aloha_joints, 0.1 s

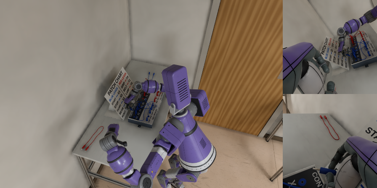R joints 88 30 -60 82 89 -70 -13, 537 -28 111, -25 14 -96, 50 87 -1, 1, tips 18 34 106, 19 56 108, 7 44 64, -10 43 57. L joints 131 103 -59 105 137 -93 -30, 291 379 420, 16 -22 -96, -58 77 -27, 11, tips 17 -29 107, 18 -65 108, 7 -44 74, -10 -40 66. Torso joints 441. Base. Camera -263 854 1466, 43 -56 -70, -80 -60 -1
[2.290, 1.800, -1.028, 1.838, 2.386, -1.631, -0.530, 0.11, 0.017, -0.029, 0.107, 0.018, -0.065, 0.108, 0.007, -0.044, 0.074, -0.010, -0.040, 0.066, 1.532, 0.524, -1.040, 1.428, 1.556, -1.221, -0.231, 0.01, 0.018, 0.034, 0.106, 0.019, 0.056, 0.108, 0.007, 0.044, 0.064, -0.010, 0.043, 0.057, 0.441, 0.000, 0.000, 0.000]

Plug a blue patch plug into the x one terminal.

[2.289, 1.800, -1.028, 1.838, 2.385, -1.631, -0.530, 0.11, 0.017, -0.029, 0.106, 0.018, -0.065, 0.107, 0.007, -0.044, 0.074, -0.010, -0.040, 0.066, 1.587, 0.588, -1.111, 1.702, 1.269, -1.179, -0.024, 0.00, 0.019, 0.040, 0.103, 0.020, 0.050, 0.105, 0.007, 0.044, 0.064, -0.010, 0.043, 0.057, 0.441, 0.000, 0.000, 0.000]
